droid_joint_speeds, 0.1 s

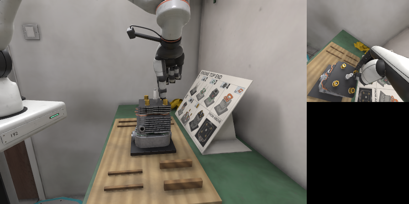R joints -6 30 88 -116 -83 93, 608 186 1004, 0 0 -100, -17 99 0, 0, tips 18 53 176, 23 81 178, 10 64 89, -14 61 79, -31 59 73. Torso joints 548. Base. Camera 686 -410 1144, -18 94 -28, 98 18 -1

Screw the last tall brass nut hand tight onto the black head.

[-0.02, 0.07, -0.13, -0.01, -0.21, -0.04, 1.00, -0.009, -0.050, 0.010, -0.004, 0.047, 0.011, 0.000, 0.000, 0.000, 0.000, 0.000, 0.000, 0.000, 0.000, 0.000, 0.000, 0.000, 0.000, 0.00]
